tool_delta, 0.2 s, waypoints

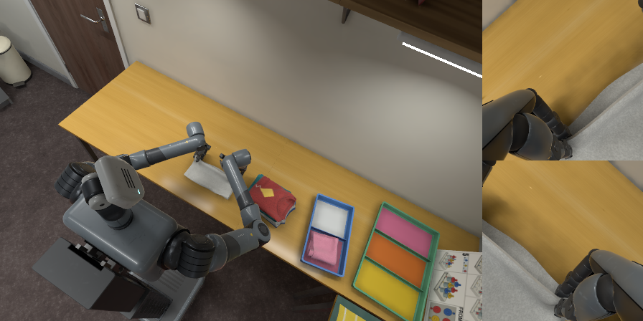R 96 1254 617, -25 86 -44, 37 51 78, 0, tips 14 42 124, 24 52 125, 6 55 127, -13 48 121. L -80 1255 722, -25 86 -45, -47 -51 -72, 0, tips 15 -40 124, 24 -52 125, 6 -52 125, -13 -47 121. Base. Camera 2115, 10 86 50, 99 -11 0

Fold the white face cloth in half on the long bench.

R498506506501500500500t509539477i498476487m500485491r501500500 L498492505499500500500t509459477i498526487m500512493r500500500 B500500500
